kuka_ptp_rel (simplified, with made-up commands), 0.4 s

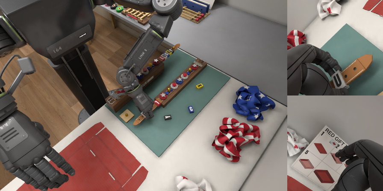R joints 129 48 -111 97 89 -71 48, 572 -222 400, 0 0 -100, 100 0 0, 81, tips 13 -10 103, 18 89 104, 3 89 105, -11 90 102, -24 88 86. L joints 93 22 -128 114 35 -67 117, 471 59 45, 0 0 -100, -100 -4 0, 27, tips 12 -19 104, 20 -59 105, 5 -59 106, -8 -36 47, -18 -35 43. Torso joints 736. Base. Camera 772 -135 723, -46 31 -83, 67 74 -9

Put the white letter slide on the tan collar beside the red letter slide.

R: PTP_REL {A1 0.07, A2 -0.05, A3 0.07, A4 -0.17, A5 0.13, A6 -0.11, A7 -0.15}
L: PTP_REL {A1 -0.71, A2 8.94, A3 0.31, A4 3.51, A5 -3.65, A6 1.14, A7 -4.33}
L: GRIP(12.4)
L: SET_thumb({thumb_x 0.0, thumb_y 1.2, thumb_z 0.3})
L: SET_index({index_x 0.3, index_y -1.0, index_z 0.3})
L: SET_middle({middle_x 0.1, middle_y -1.3, middle_z 0.2})
L: SET_ring({ring_x 0.0, ring_y 0.9, ring_z 1.0})
SET_torso({t1 -1.3})
